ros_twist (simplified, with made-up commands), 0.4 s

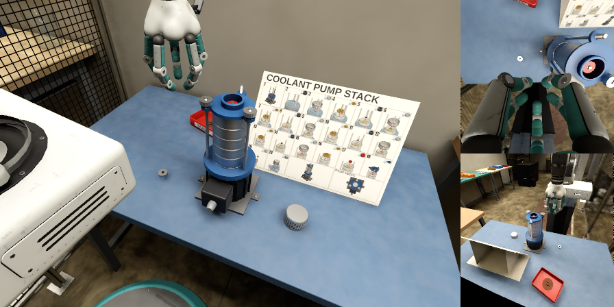R 415 19 342, 0 -1 -100, -75 -66 0, 37, tips 0 -27 147, 25 -9 147, 15 21 146, -16 21 147, -25 -8 146. Base. Camera 34 -304 584, 66 33 -68, 48 -88 3

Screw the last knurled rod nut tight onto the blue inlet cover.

twist: {linear: {x: -0.027, y: 0.167, z: -0.066}, angular: {x: 0.01, y: -0.01, z: 1.89}}
gripper: {position: 0.037}
thumb: {thumb_x: 0.000, thumb_y: 0.000, thumb_z: 0.000}
index: {index_x: 0.000, index_y: 0.000, index_z: 0.000}
middle: {middle_x: 0.000, middle_y: 0.000, middle_z: 0.000}
ring: {ring_x: 0.000, ring_y: 0.000, ring_z: 0.000}
little: {little_x: 0.000, little_y: 0.000, little_z: 0.000}
cmd_vel: {linear: {x: 0.000, y: 0.000}, angular: {z: 0.000}}
